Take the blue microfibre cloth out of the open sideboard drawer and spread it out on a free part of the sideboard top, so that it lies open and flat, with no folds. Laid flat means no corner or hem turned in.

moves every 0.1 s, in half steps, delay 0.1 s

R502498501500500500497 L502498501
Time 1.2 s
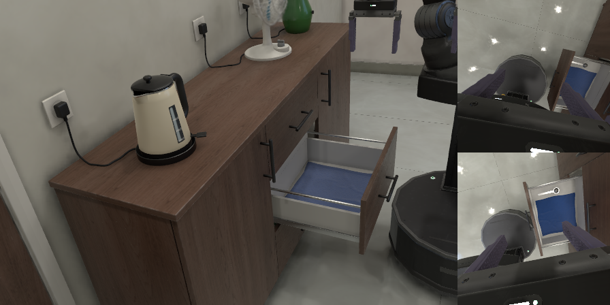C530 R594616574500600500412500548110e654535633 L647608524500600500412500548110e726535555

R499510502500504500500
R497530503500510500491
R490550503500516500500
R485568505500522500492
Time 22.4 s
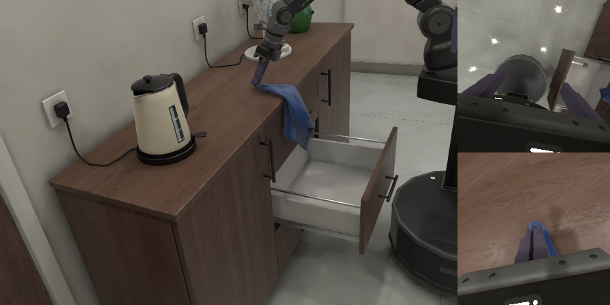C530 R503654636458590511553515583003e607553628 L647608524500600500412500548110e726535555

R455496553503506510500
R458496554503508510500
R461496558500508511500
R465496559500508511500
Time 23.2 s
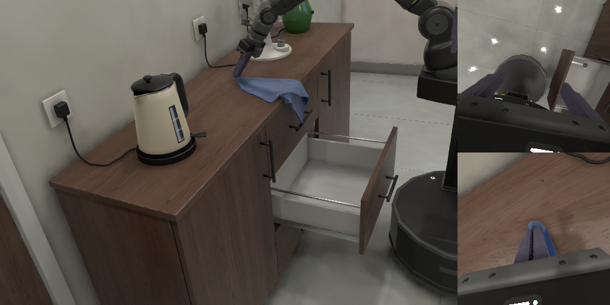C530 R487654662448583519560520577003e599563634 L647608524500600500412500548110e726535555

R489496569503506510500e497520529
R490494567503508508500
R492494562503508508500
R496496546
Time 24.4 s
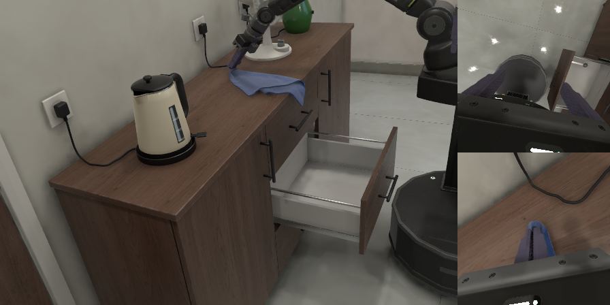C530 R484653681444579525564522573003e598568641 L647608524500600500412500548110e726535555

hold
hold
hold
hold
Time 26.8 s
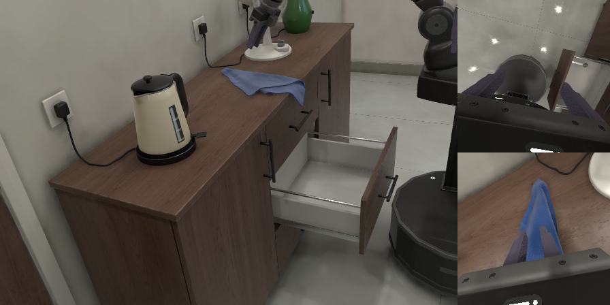C530 R509625650459589520563511577026e619544627 L647608524500600500412500548110e726536555

R555462419497496481500
R554464421497496481500
R551466428498496484500
R542470440499498487500
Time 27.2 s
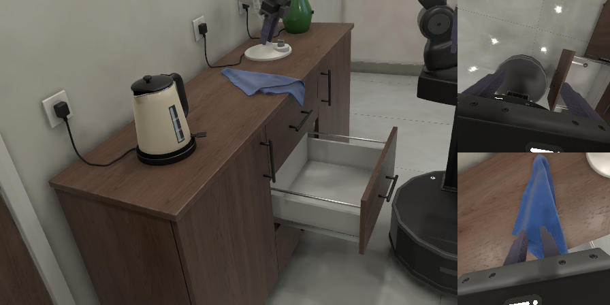C530 R520617632470594518562505578026e625541624 L647608524500600500412500548110e726536555

R534476454498498488500
R522484468497498492500
R514490482498500495500
hold
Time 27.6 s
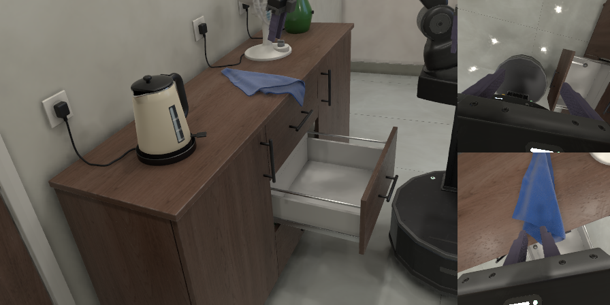C530 R525613625476596517561502579026e626540623 L647608524500600500412500548110e726536555

R503498497
hold
hold
R497504501501494503500
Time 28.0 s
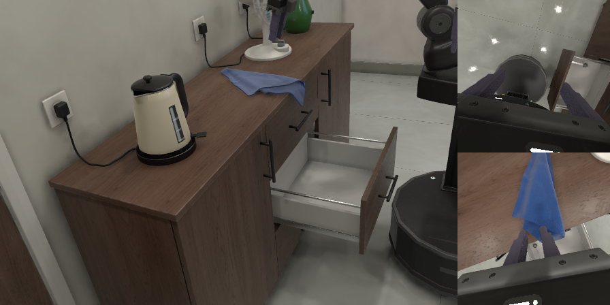C530 R525613624476596516561502579026e626540623 L647608524500600500412500548110e726536555

R493510501501488503500
R488516504500482504500
R481522503501476507500
R478526502501472507500
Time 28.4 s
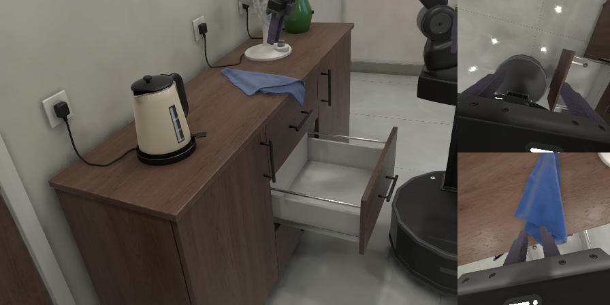C530 R522617625471595514550503586026e625540623 L647608524500600500412500548110e726536555

R476528501501468509500
R475530503502466512500
R474530505503466510500
R473530502503466510500
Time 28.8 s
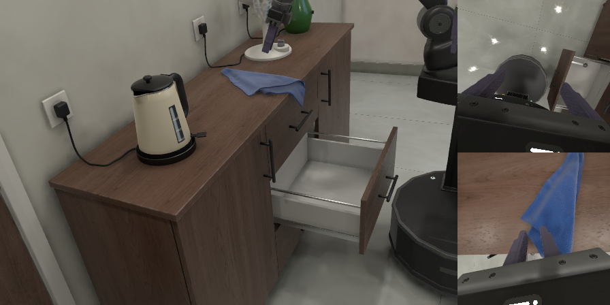C530 R516624625462592507526504596026e624541624 L647608524500600500412500548110e726536555

R473532502503466510500
R476532501501466509500
R476530501500466511500
R476530501500466511500
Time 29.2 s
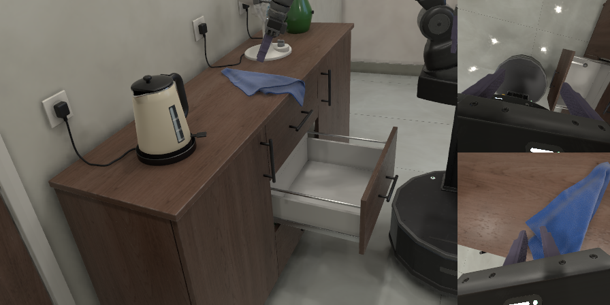C530 R510632625455589497500504600026e620543626 L647608524500600500412500548110e726536555

R476530501503466510500
R476532501503466510500e474520522
R476530501503468510500e474522526
R478530502501472509500
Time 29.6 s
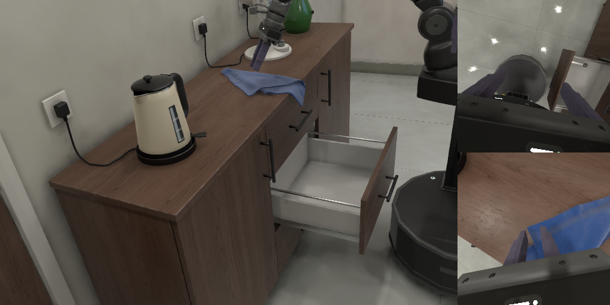C530 R504640626452586486474501597026e614548630 L647608524500600500412500548110e726535555

R482534497500478506500
R482544497500488504500
R483550493
R485542494
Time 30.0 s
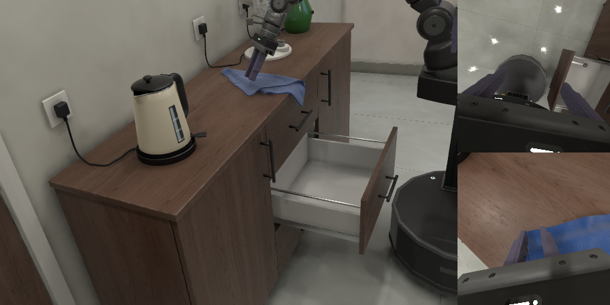C530 R499650625451585481464500593026e608554634 L647608524500600500412500548110e726535555

R493528497
R498514499
hold
hold
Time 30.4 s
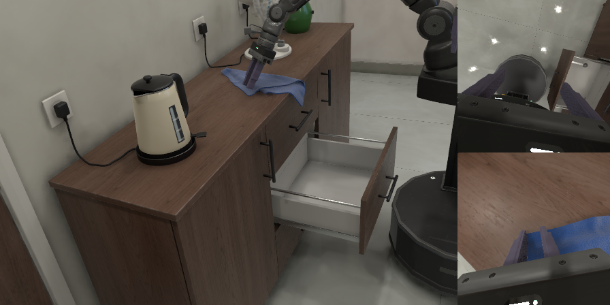C530 R497654624451585481464500593026e606556634 L647608524500600500412500548110e726535555

hold
R503500499
R503504499
R502506501
R502506501
R502506501
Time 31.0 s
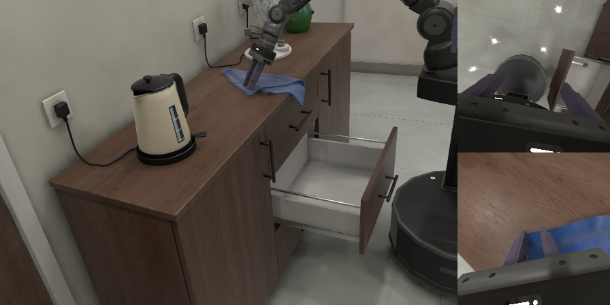C530 R497655624451585481464500593026e605556634 L647608524500600500412500548110e726535555

R502506501
R502506501
R503506499
R504506500
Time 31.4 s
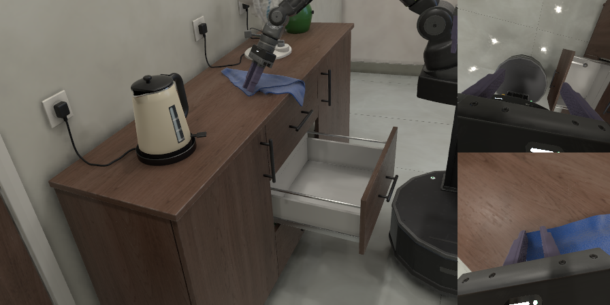C530 R497657624451585481464500593026e604557635 L647608524500600500412500548110e726535555

R502506501
R502506501
R502508501500500500497
R502508501500500500508
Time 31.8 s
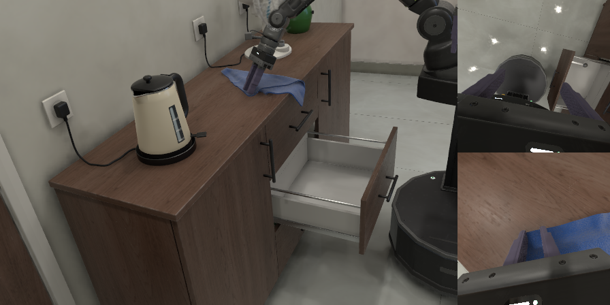C530 R497659624451585481464500593026e604558635 L647608524500600500412500548110e726535555

R502498501
hold
hold
hold
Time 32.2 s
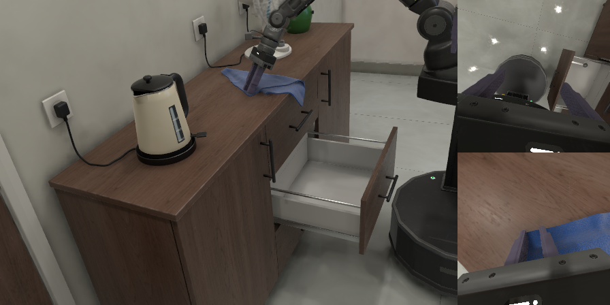C530 R497659624451585481464500593024e604558635 L647608524500600500412500548110e726535555

hold
hold
R503498499500500500490
R503498499500500500490
R502500501500500500490
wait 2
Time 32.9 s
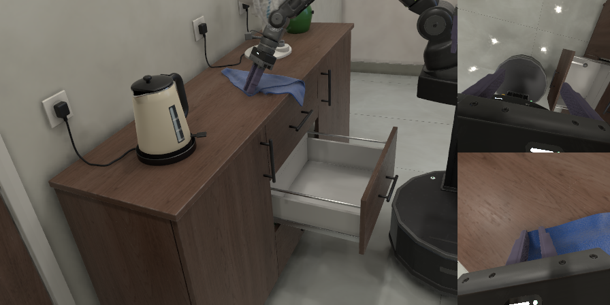C530 R497659624451585481464500593014e604558635 L647608524500600500412500548110e726535555

hold
R503500499500500500494
hold
R502500501500500500494
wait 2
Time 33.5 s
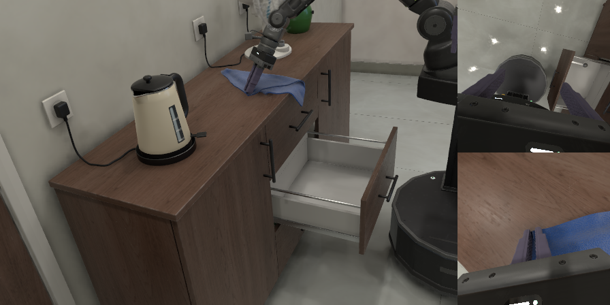C530 R497659624451585481464500593007e604558635 L647608524500600500412500548110e726535555

hold
R503500499500500500495
hold
hold
hold
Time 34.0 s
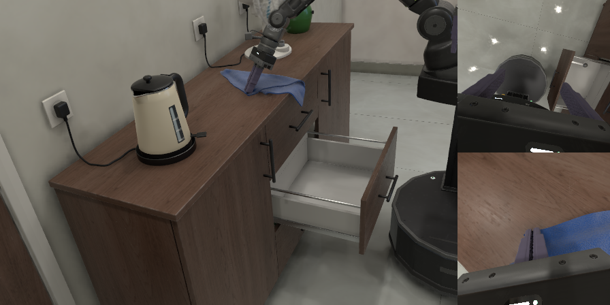C530 R497659624451585481464500593003e604558635 L647608524500600500412500548110e726535555

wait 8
R492486494499502502500
R479472487498504504500
R466456482500508506500
R459448479499510508500
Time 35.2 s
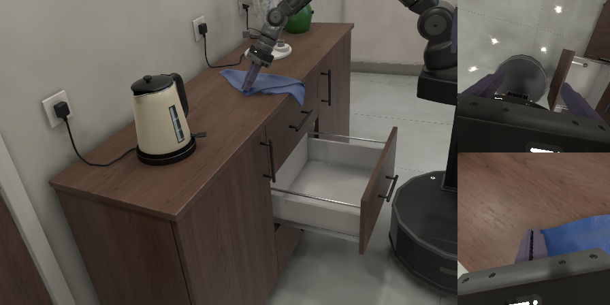C530 R493654622448584482467500594003e604557633 L647608524500600500412500548110e726535555

R452450480498510510500
R446456484497512512500
R437462489496518516500
R430468493494524519500
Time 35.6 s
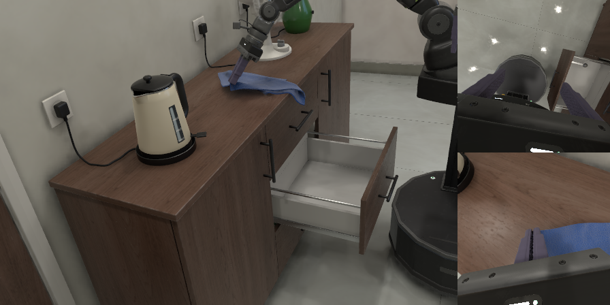C530 R480644618440578486477500597003e600559629 L647608524500600500412500548110e726535555

R425478497495526524500
R424484501496526524500
R429490505495524522500
R433498509496522520500
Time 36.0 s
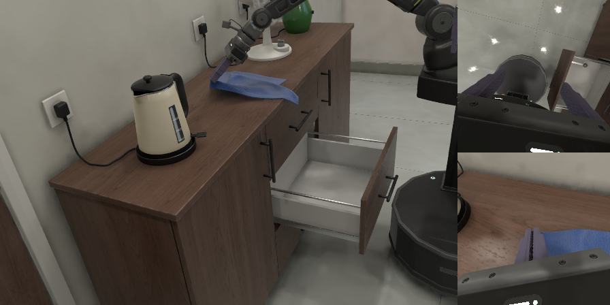C530 R463641618426568496496502600002e593566622 L647608524500600500412500548110e726535555

R437508515497522518500
R440516519497520518500
R443522522497518518500
R446526525498518516500
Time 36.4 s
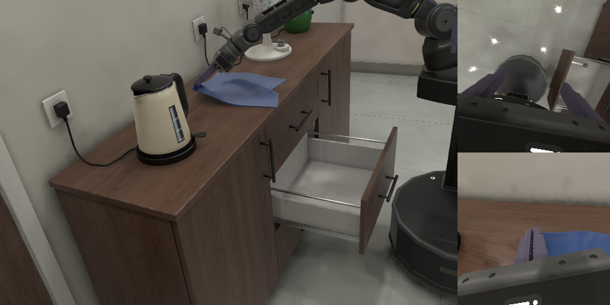C530 R449645622419558505510505599002e585579615 L647608524500600500412500548110e726535555

R449526524496518516500
R454524522496516516500
R466520519497512512500
R478512512499508508500
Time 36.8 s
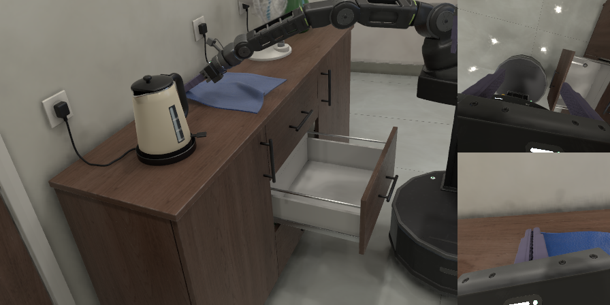C530 R439651626415550513520509598002e580597611 L647608524500600500412500548110e726535555

R491504507
hold
hold
R506498502500502500500
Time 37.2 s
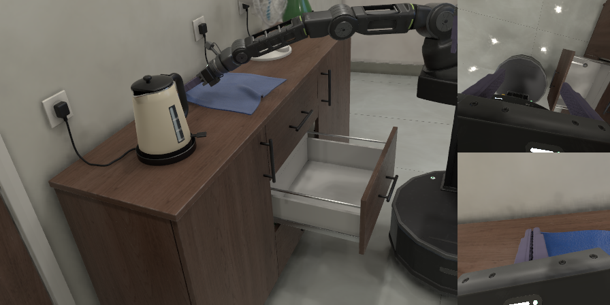C530 R437651627414549515521509597002e579602611 L647608524500600500412500548110e726535555

hold
R504498502
hold
hold
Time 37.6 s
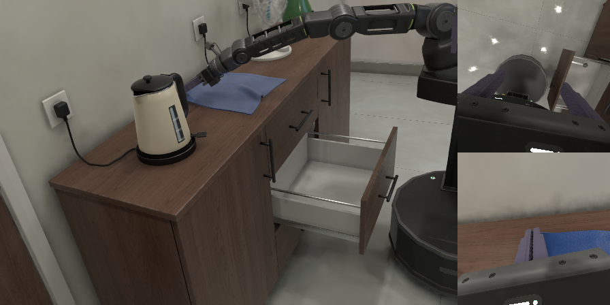C530 R437652627414549515522509597002e579602611 L647608524500600500412500548110e726535555

hold
R502496501500500500524
hold
hold
hold
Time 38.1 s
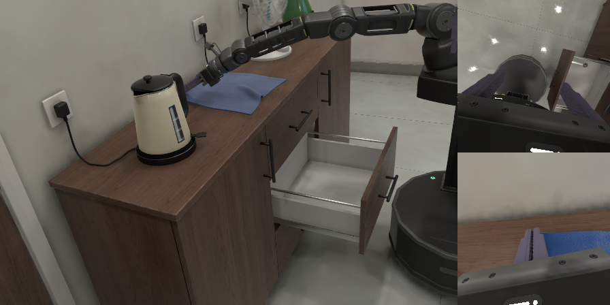C530 R437652627414549515522509597010e579603611 L647608524500600500412500548110e726535555

hold
hold
R506494500
R513478501
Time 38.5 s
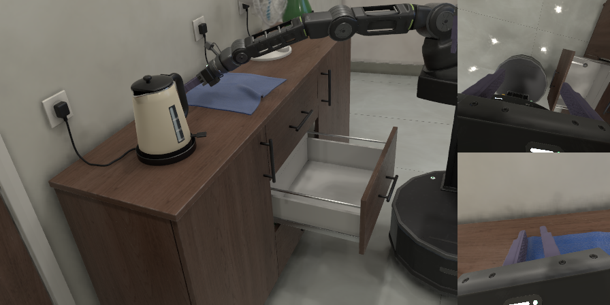C530 R437652627414549515522509597026e579602611 L647608524500600500412500548110e726535555

R520458499
R527446498
R532444500
R540448502497502497500
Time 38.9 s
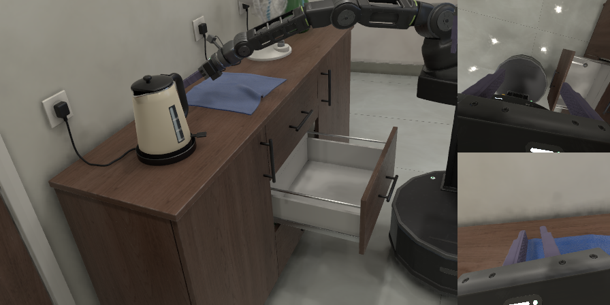C530 R441643627414549515522509597026e583586608 L647608524500600500412500548110e726535555

R552454504496506490500
R573460506494510482500
R592468508492512477500
R602470510492514473500
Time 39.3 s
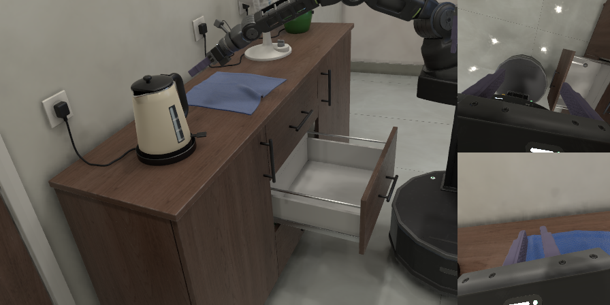C530 R455634627419557517528510595026e592567606 L647608524501600500412501548110e726535555

R608470510491514470500
R609470508490514472500
R608470510490514472500
R610468511491516470500
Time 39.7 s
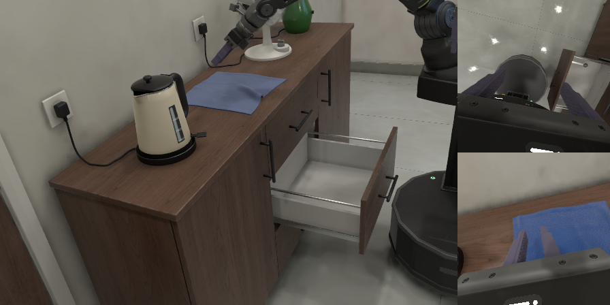C530 R478627629434573520539511591026e605552608 L647608524501600500412501548110e726535555

R611468509491516470500
R611468509491514470500
R609468508491514470500
R607468509490514472500
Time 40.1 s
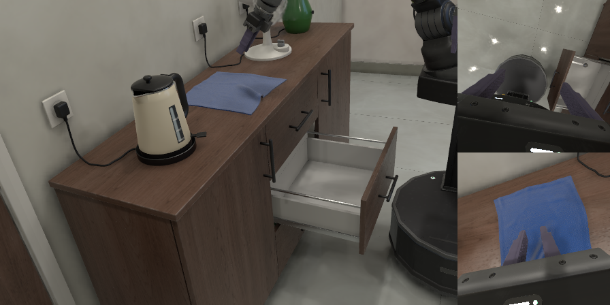C530 R502621631453586520551508586026e618543617 L647608524501600500412501548110e726535555

R601468507492514473500
R586472505495512476500
R569478505495510481500
R548484505496506488500
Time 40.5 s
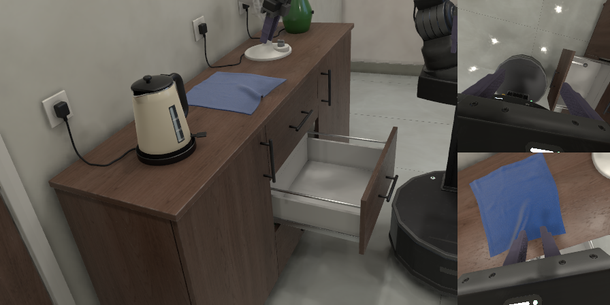C530 R522615632470594518559504580026e626540626 L647608524500600500412500548110e726535555

R529488503497504492500
R514494502
R506496500
R503496499501500498500
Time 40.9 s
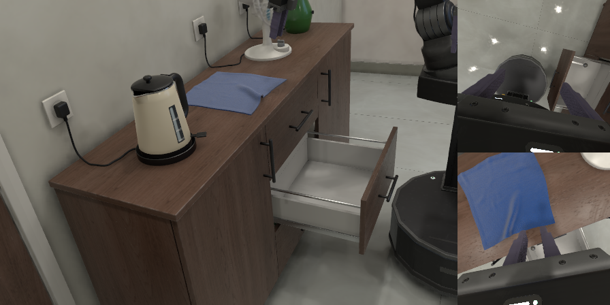C530 R527614632475596516561503579026e628540628 L647608524500600500412500548110e726535555

hold
hold
R503516510502500501497
R501536518502498501494
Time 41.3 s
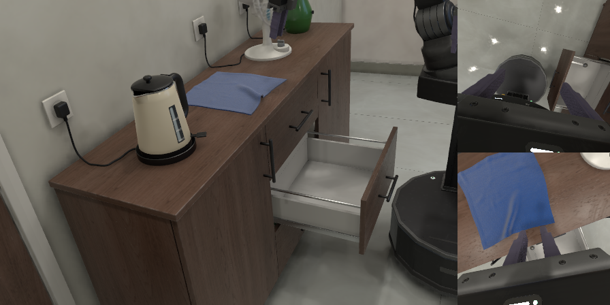C530 R527614632476596517561502579026e627540627 L647608524500600500412500548110e726535555

R499552523501496503500
R499566530503494503489
R498580536503494503500
R497588538503494503494
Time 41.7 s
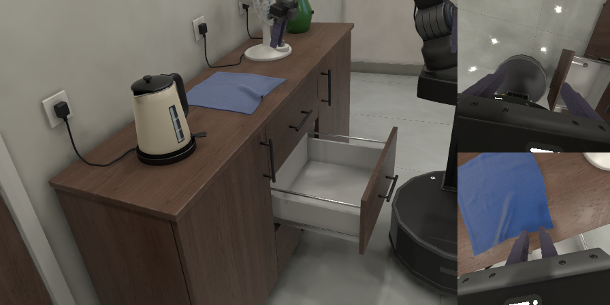C530 R526628638474595518559501581015e625541625 L647608524500600500412500548110e726535555

R497588538505494504500
R499582534505494504500
R500574522
R502562512
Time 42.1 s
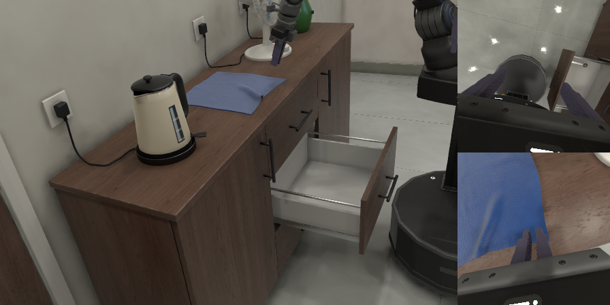C530 R525647646472594519555499583011e617544619 L647608524500600500412500548110e726535555

R502548505
R502532501
R503514499
R503502499
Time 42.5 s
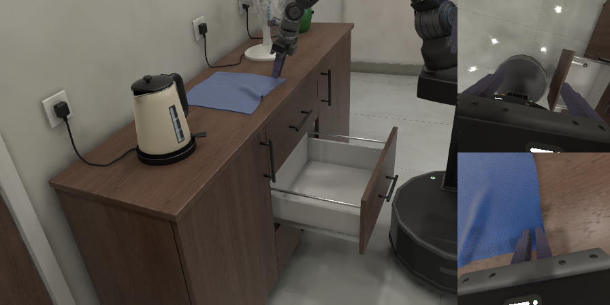C530 R525657647472594519555500583011e613546616 L647608524500600500412500548110e726535555

hold
hold
R502500501
R502502501
R502504501
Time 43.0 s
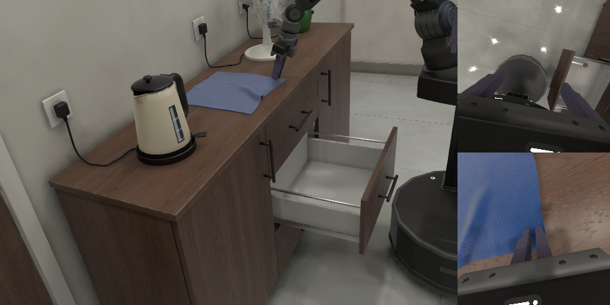C530 R525658647471594519555500583011e613546616 L647608524500600500412500548110e726535555

R503504499
R503504499
R503504499
R502504501
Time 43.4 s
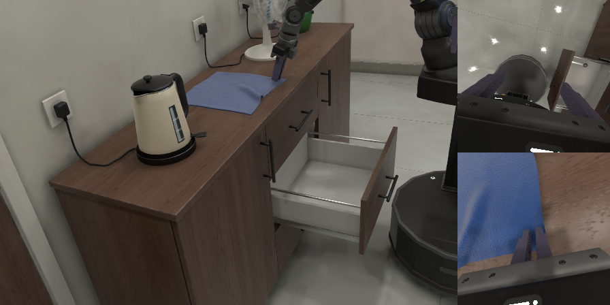C530 R525659647471594519555500583011e612547615 L647608524500600500412500548110e726535555

R502504501
R502506501
R504508502
R502498501
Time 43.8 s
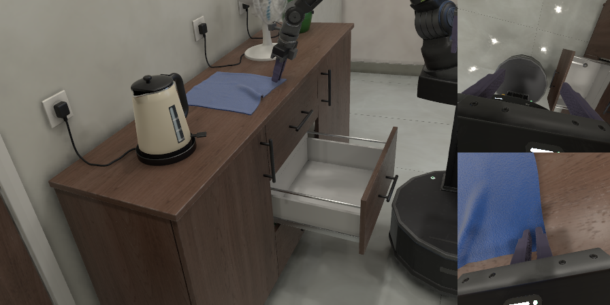C530 R525660647471594519555500583011e611547615 L648608524500600500412500548110e726535555

hold
hold
hold
hold
hold
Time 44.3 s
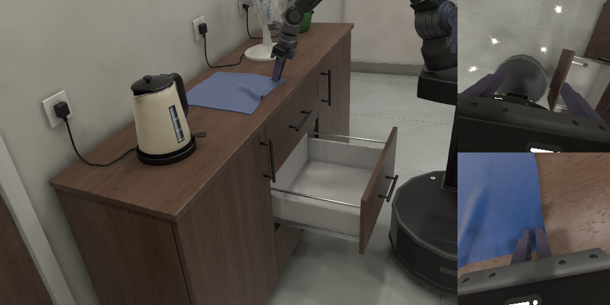C530 R525660647471594519555500583011e611547615 L647608524500600500412500548110e726535555

R513500516
R524500531
R528500537
R526494537
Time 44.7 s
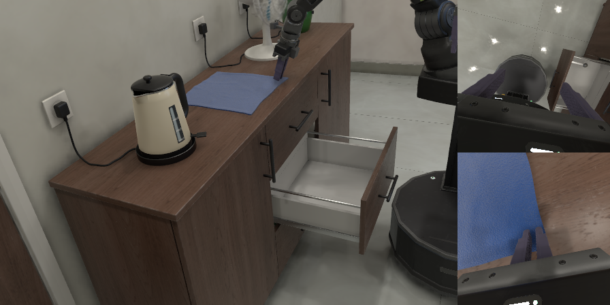C530 R528660652471594519555500583011e613546618 L647608524500600500412500548110e726535555

R516470524
R507448509
R502460501
hold
